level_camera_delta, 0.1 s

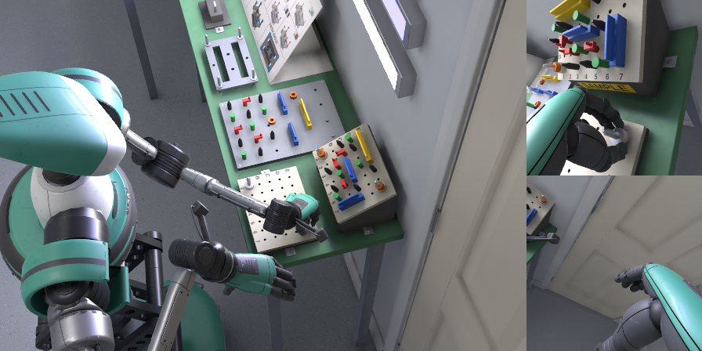R -69 1312 602, 0 100 0, 99 0 14, 96, tips 15 -12 123, 21 106 124, 4 106 125, -13 107 122, -28 104 102. L 36 1626 905, 1 100 0, -51 1 -86, 18, tips 15 -30 124, 24 -62 125, 6 -63 126, -10 -40 65, -21 -39 58. Base. Camera 1652, -4 84 55, 100 4 0

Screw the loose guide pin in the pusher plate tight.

R499500501t500500500 L499500501501512501484t502485496i499507498m500509497r500500497l501499497 B500500500
